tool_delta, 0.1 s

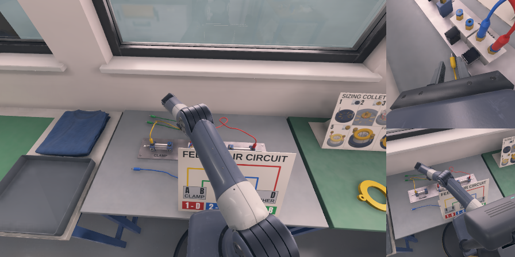R 24 730 567, 62 73 -29, -41 0 -91, 30. Base. Camera 781, 0 78 63, 100 0 0

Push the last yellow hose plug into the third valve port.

R490500513501500498493 B500500500
